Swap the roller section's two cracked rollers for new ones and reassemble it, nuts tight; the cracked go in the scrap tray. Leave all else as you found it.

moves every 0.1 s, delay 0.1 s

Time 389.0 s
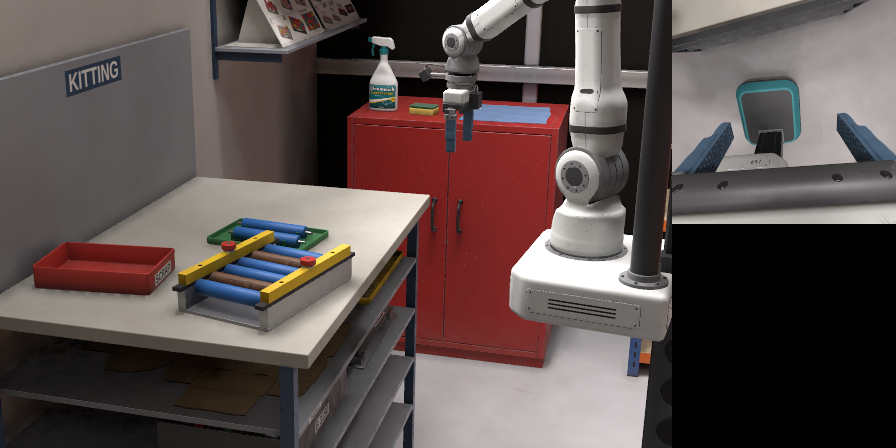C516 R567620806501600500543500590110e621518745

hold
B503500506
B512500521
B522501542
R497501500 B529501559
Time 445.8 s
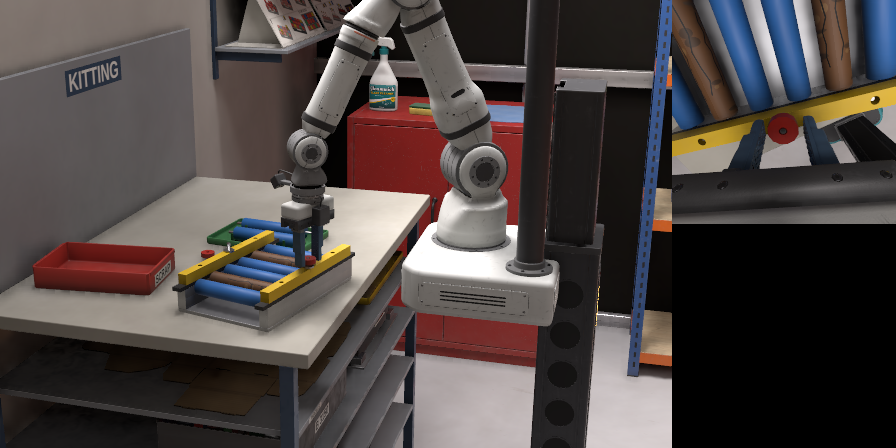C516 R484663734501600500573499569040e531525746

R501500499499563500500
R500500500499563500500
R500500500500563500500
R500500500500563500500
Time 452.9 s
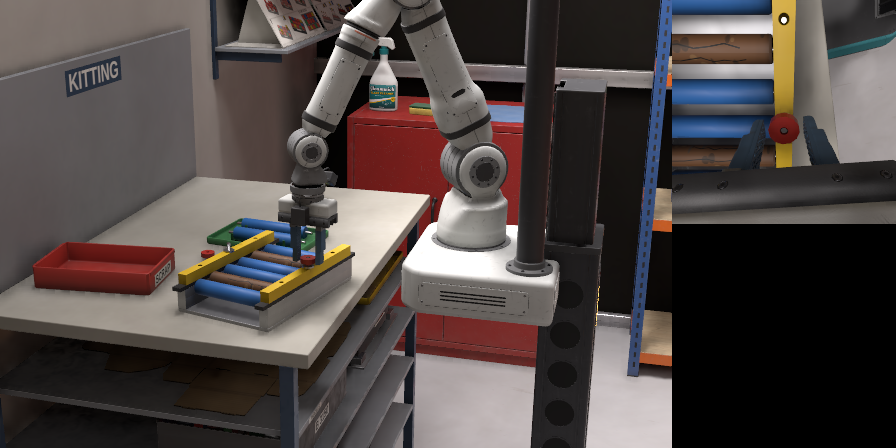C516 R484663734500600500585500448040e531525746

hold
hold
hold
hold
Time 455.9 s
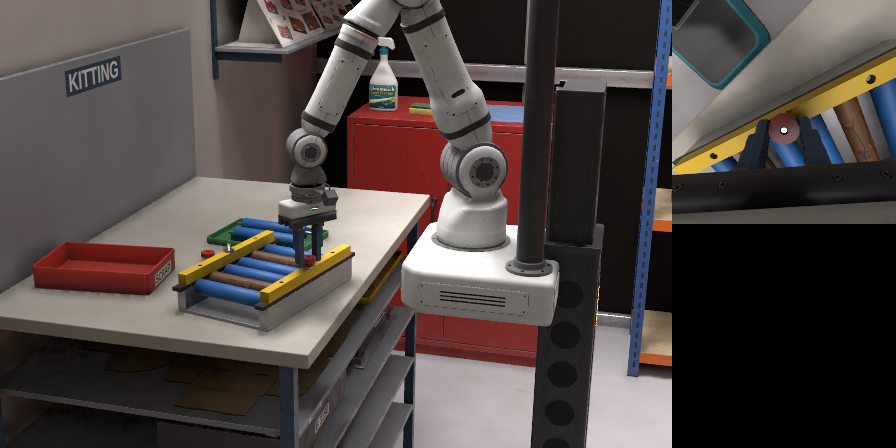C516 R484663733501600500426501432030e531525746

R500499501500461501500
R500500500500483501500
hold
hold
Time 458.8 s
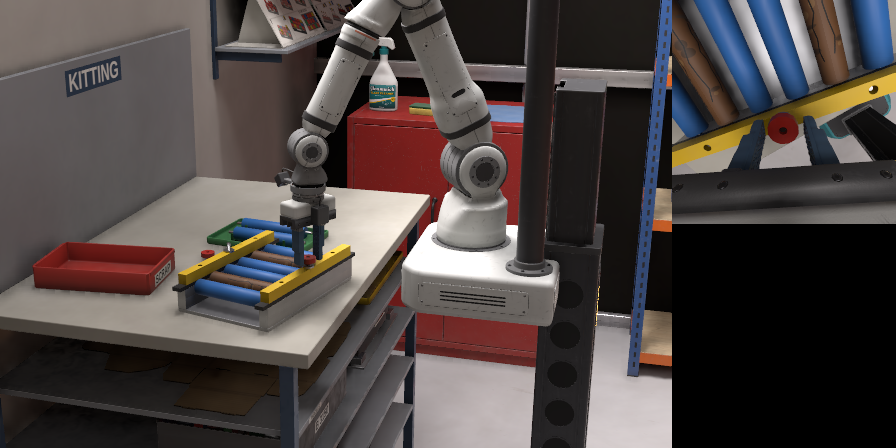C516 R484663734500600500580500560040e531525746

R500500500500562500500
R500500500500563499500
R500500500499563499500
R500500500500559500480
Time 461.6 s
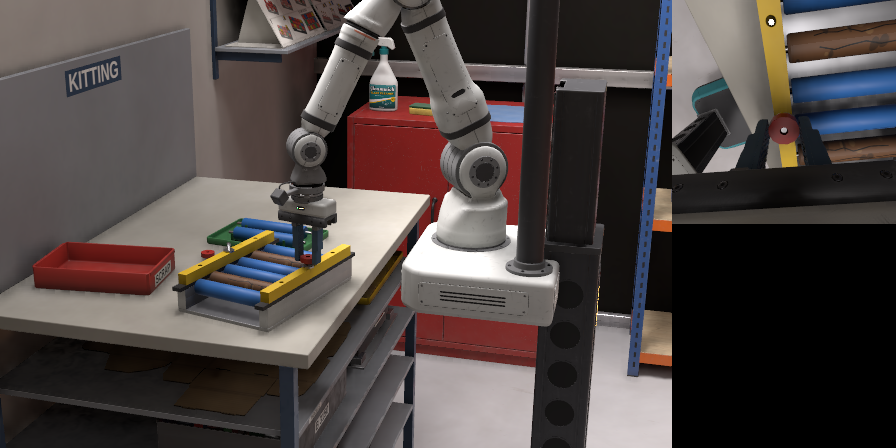C516 R484662733500600500410500543031e531525746

R501499501501439501500
R501499501501439501500
R500499501501438501500
R500499501500438501500
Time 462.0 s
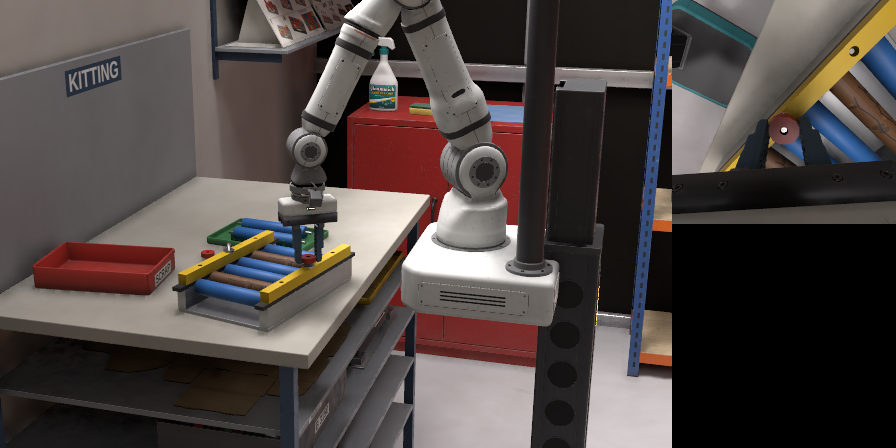C516 R484662733501600500408501461031e531525746

R500499500500439501500
R500500500500439500500
R500500500500443500500
R500500500500462500500
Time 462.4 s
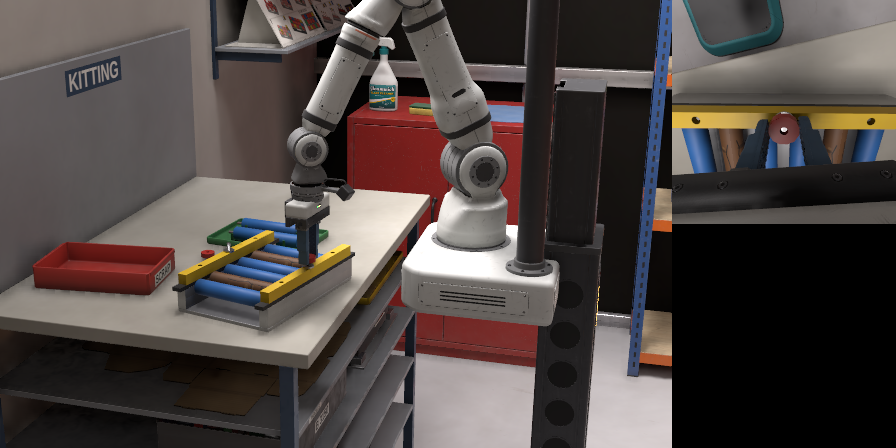C516 R484662733500600500469500405031e531525746

hold
hold
hold
R500499500
R500497500
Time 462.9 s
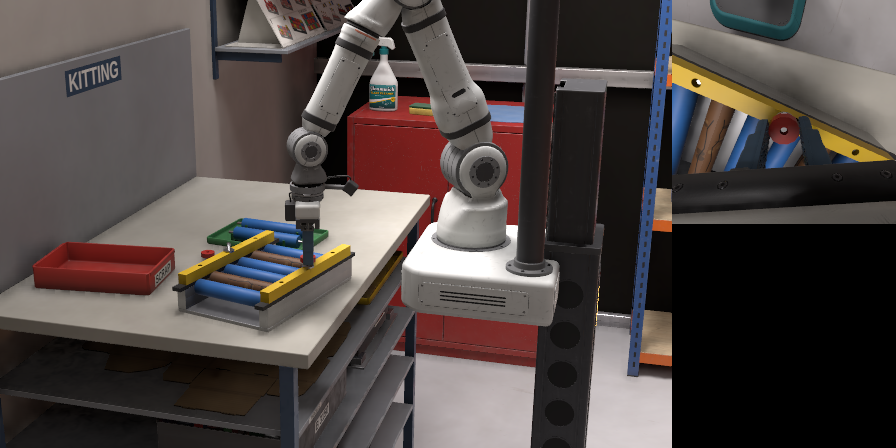C516 R484662733500600500501500400031e531525746

R500495500
R500494500
R500494500
R500494500
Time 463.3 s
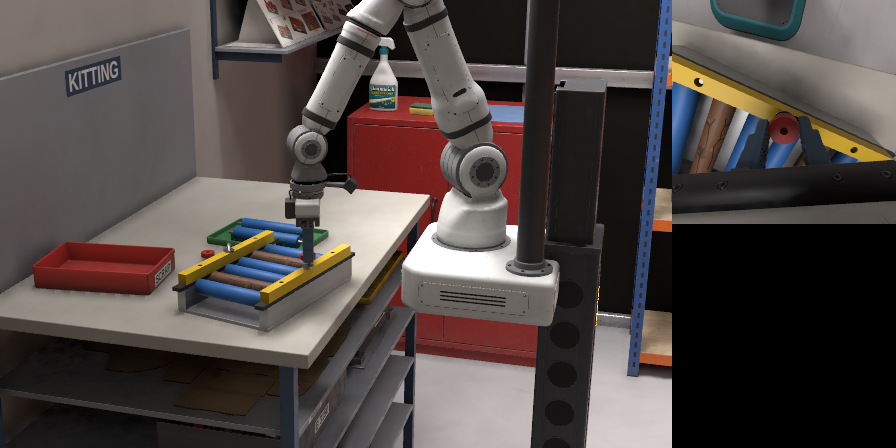C516 R484661733501600500501500400031e533524747

R500495500
hold
hold
hold
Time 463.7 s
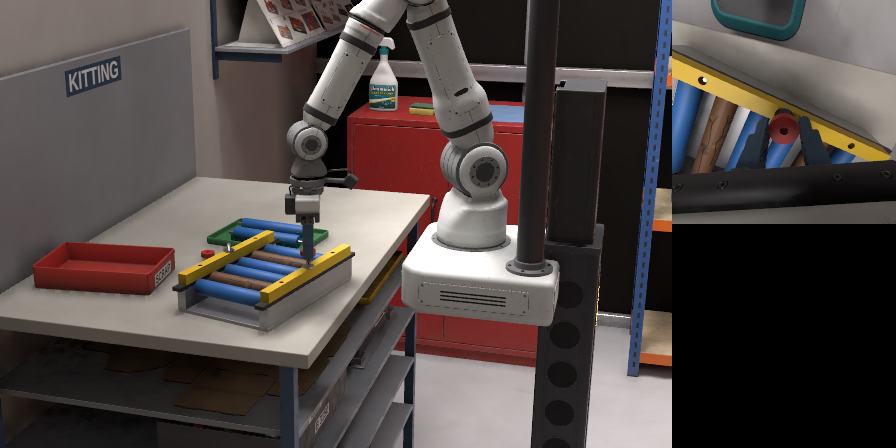C516 R484659733500600500501500400031e534524747

R498489502
R494479506500501500500
R485478514500510500500
R476486523500520500500
R463494533500530500500
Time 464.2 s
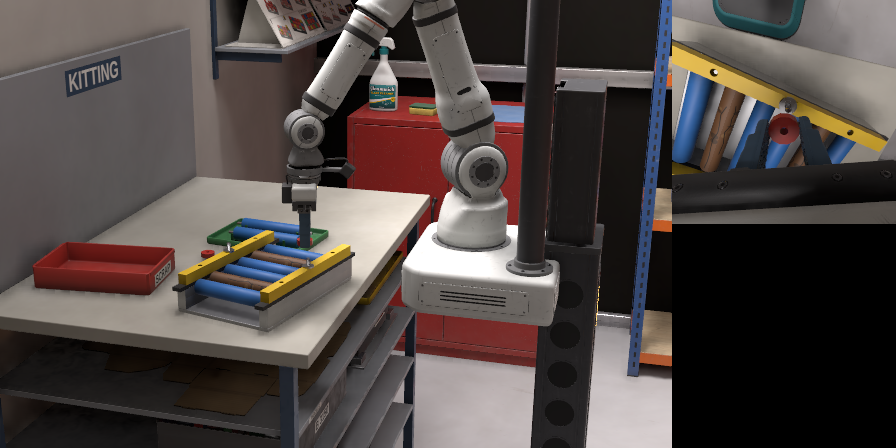C516 R482653736500600500497500400031e538522749

R456498541500535500500
R452500546501537500500
R450500547501538500500
R449500547501538500500
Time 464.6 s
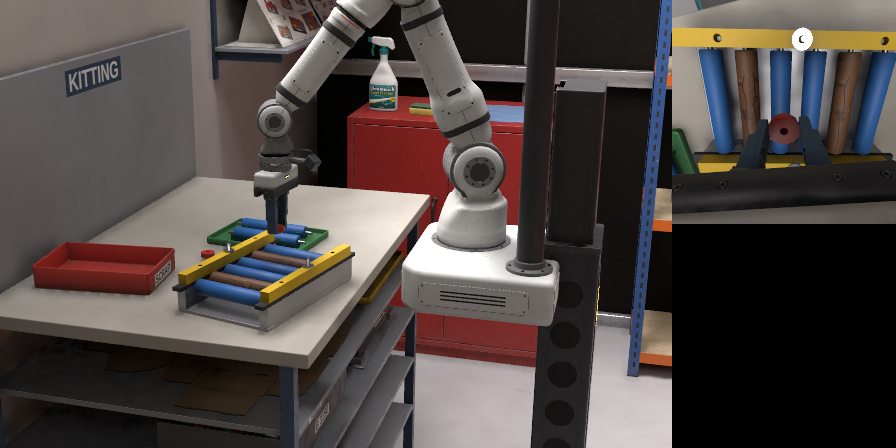C516 R465651751501600499453500412031e529526754

R450500547501539501500
R450500546501539501500
R450500546500539501500
R449500546500538500500
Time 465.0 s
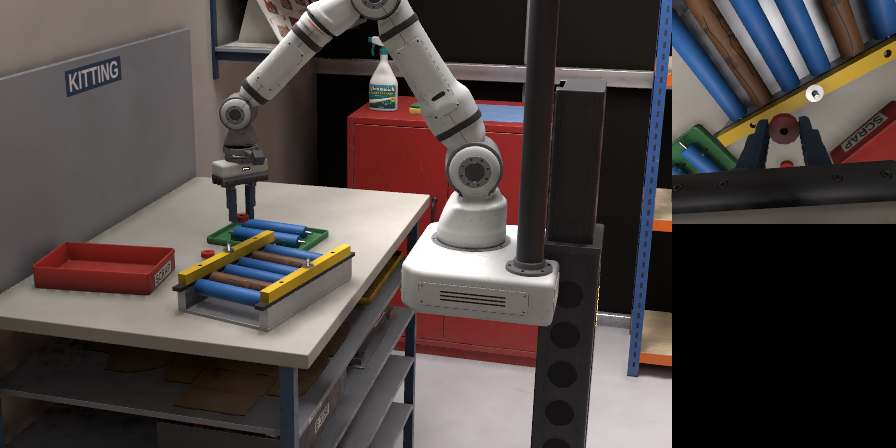C516 R445651769500600500414500448031e515533762

R449500547500538500500
R450500546500538500500
R450500546500539501500
R451501546501539501500
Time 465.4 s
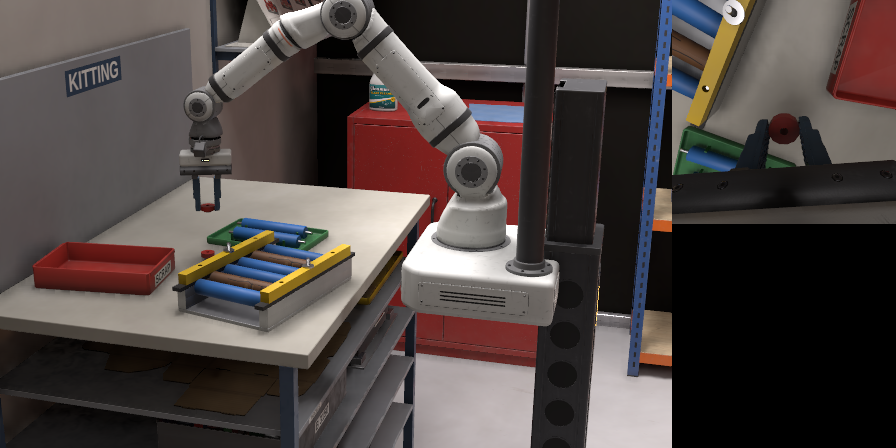C516 R425651788501600499400501499031e502544771

R452503544501538500500
R459510538500534500500
R466520531500529501500
R478534520500518501500
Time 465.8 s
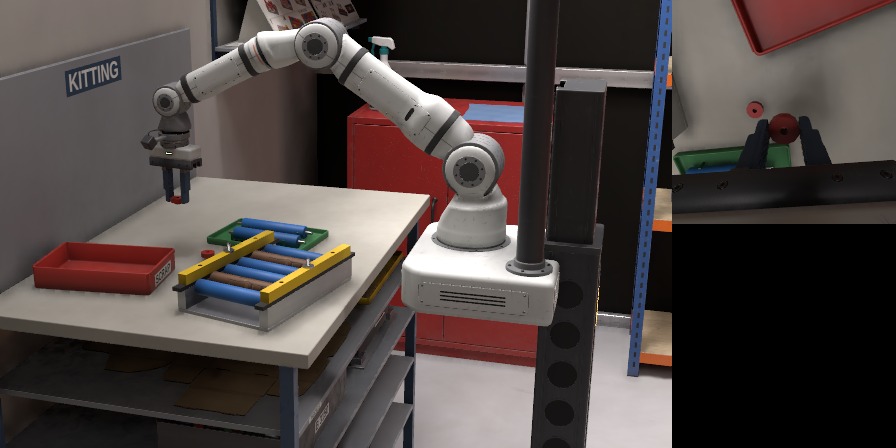C516 R406652806501600500413501549031e489561781

R487545511
R494552504
R498551501
R500542500
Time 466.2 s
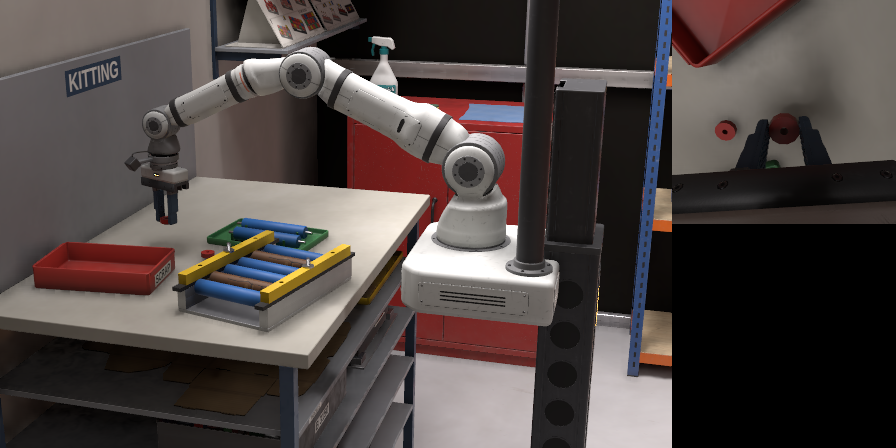C516 R400669812500600500422501562031e482576785

R501531499
R501520499
R501513499
R500506500
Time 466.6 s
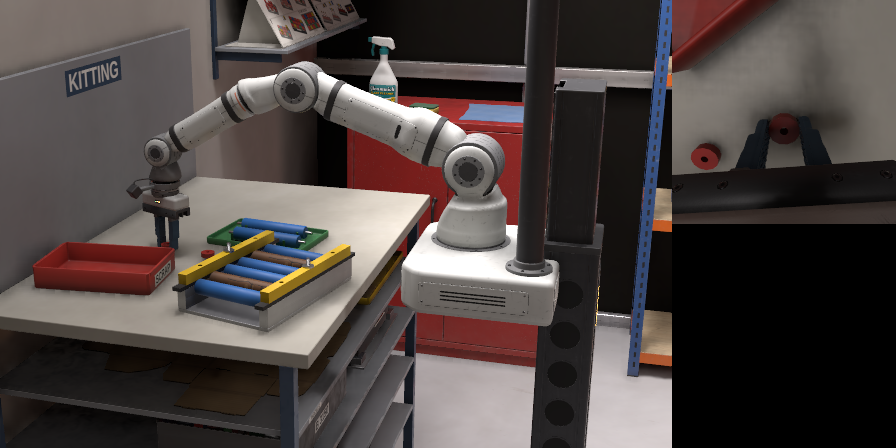C516 R400683811500600500422500562031e479583786

R500502500
hold
hold
R500501500500500500515
hold
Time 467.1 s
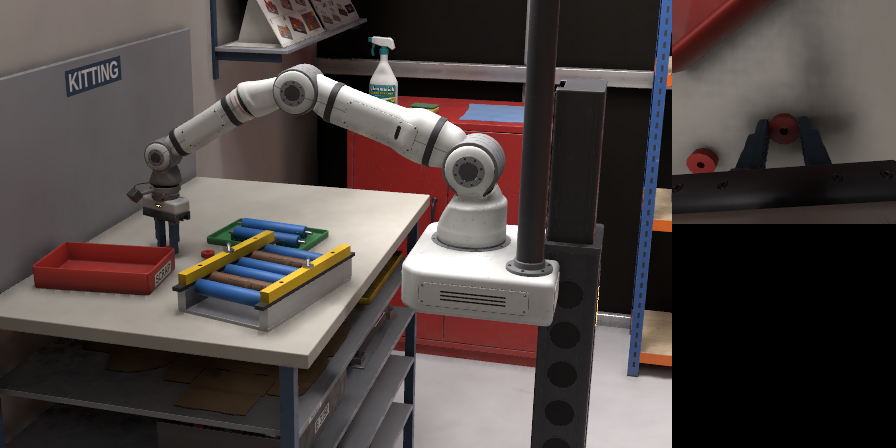C516 R400684811500600500422500562031e479584786

hold
hold
R500492500
R500481500
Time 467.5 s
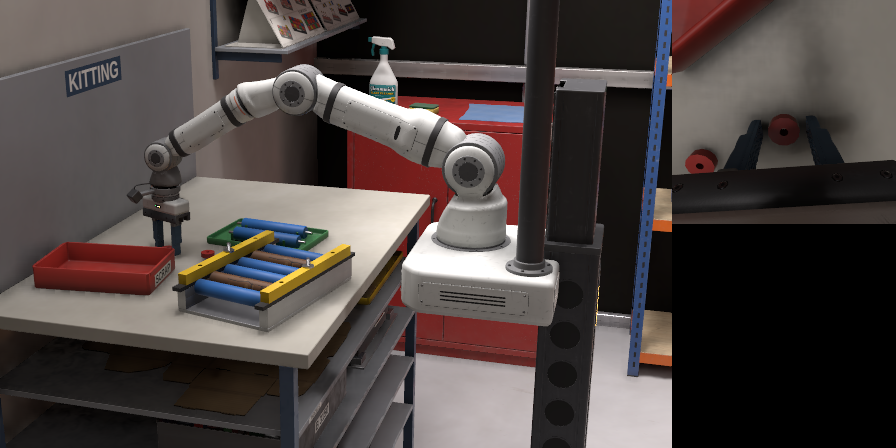C516 R399685811500600500422500562046e478584786

R500467500
R501456500
R503451496
R506450490
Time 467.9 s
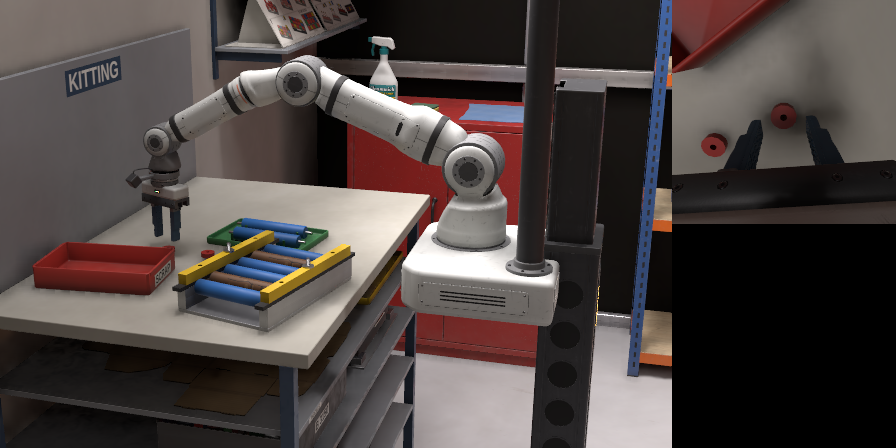C516 R399673811500600500422500562046e481578785

R512459478500499500487
R520471464500497500500
R527485452500496500500
R530493445500496500500
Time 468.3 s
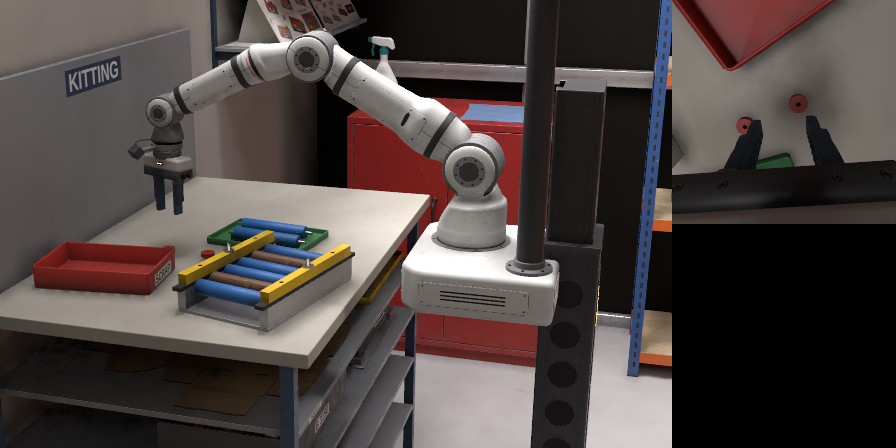C516 R404657803499600500421500561044e487564780

R532498442500496499500
R533499442500496499500
R533499441500497499500
R533499441500497500500
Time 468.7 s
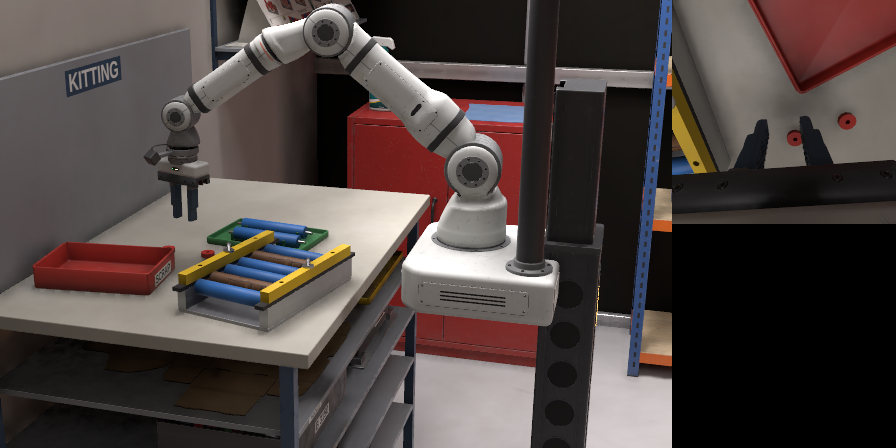C516 R417655781500600501417499556033e496550768

R532500442499496500500
R532500444499496500500
R527500452499497499500
R521500464500498499500
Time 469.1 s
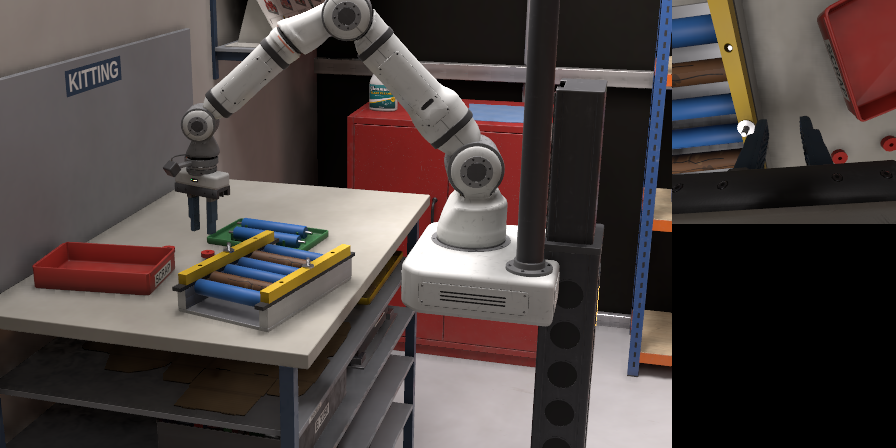C516 R429655758499600500415499552033e504541757

R512500478
R505500491499499500500
hold
hold
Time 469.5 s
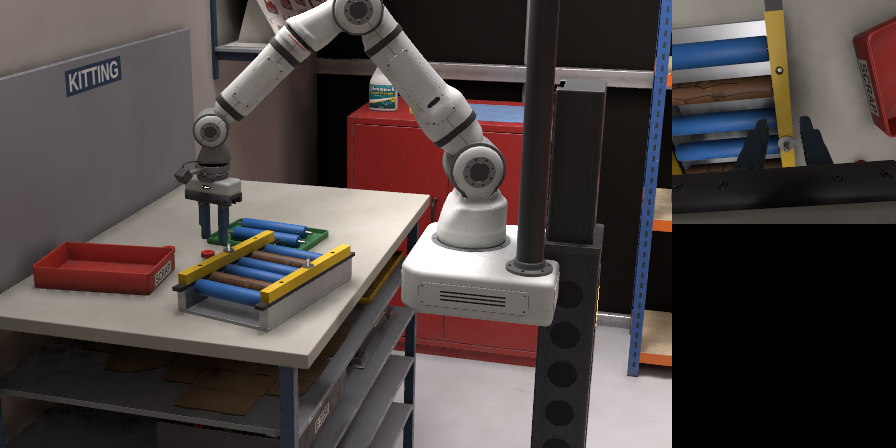C516 R435655747500600501414499550033e507538752

R500500500
R500501499
R500509499
R500519499
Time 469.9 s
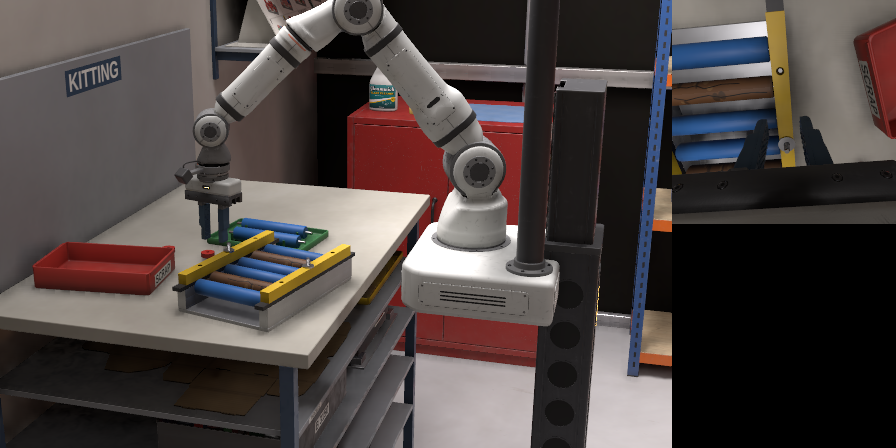C516 R435656747500600500413500550033e507538752

R500526499501500499500
R500527499
R499524500
R500521500
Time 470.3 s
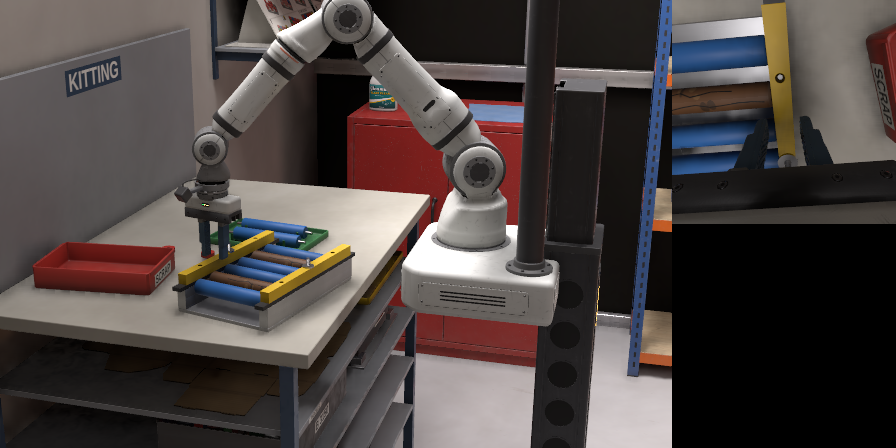C516 R435664747500600501413500550033e502542752

R500516500
R501512500
R500506500
hold
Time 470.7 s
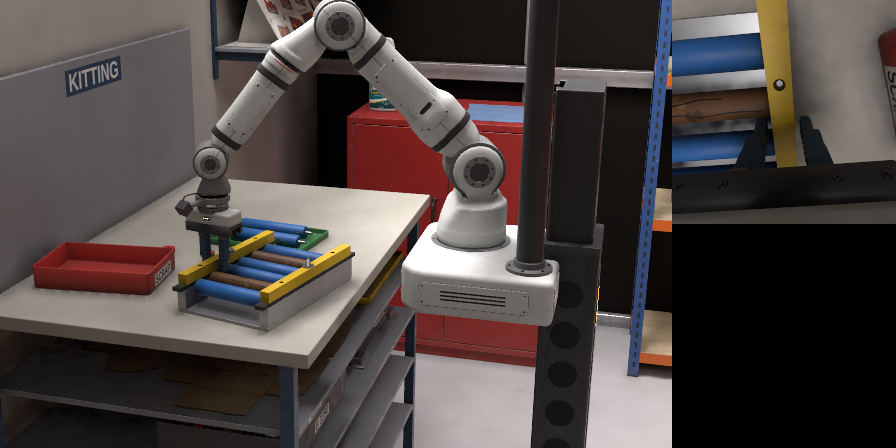C516 R435672747500600501413500550033e498546751

R500500500
R500500500500500500477
hold
hold
hold
